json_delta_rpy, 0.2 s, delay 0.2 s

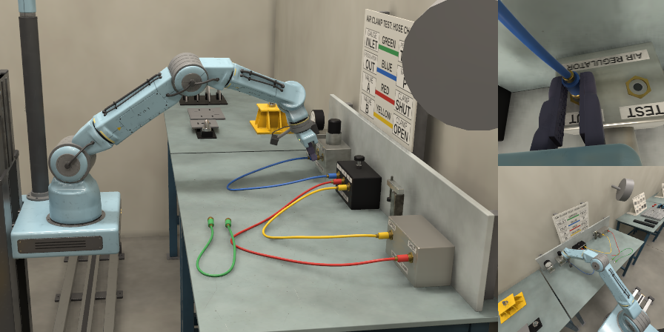R 766 40 922, 38 -1 -93, 0 100 -1, 13. Base. Camera 248 -1956 1519, 15 94 -30, 99 -16 2

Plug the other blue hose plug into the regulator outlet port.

{"arm": {"position": {"x": 1.3, "y": -0.1, "z": 0.1}, "grip": 0.00}}
